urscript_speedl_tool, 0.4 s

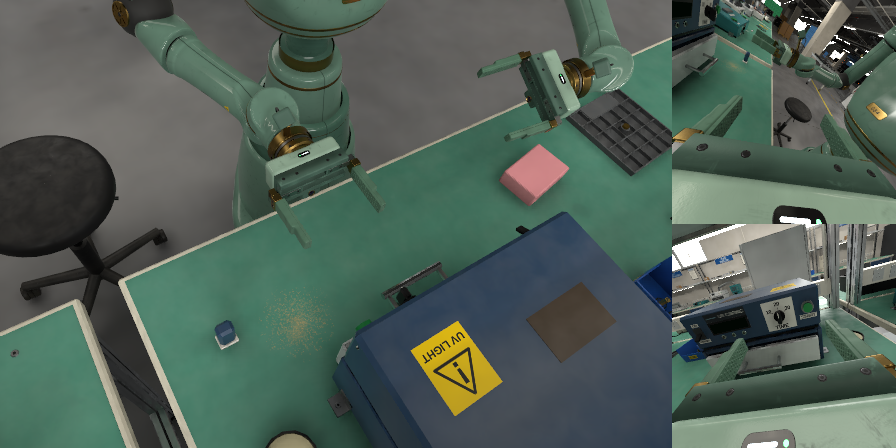R 74 547 334, 53 0 -85, -85 1 -53, 110. L 343 543 581, -92 15 -35, -38 -32 87, 110. Camera 1530, 10 85 51, 99 -12 0

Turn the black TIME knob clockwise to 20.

halt
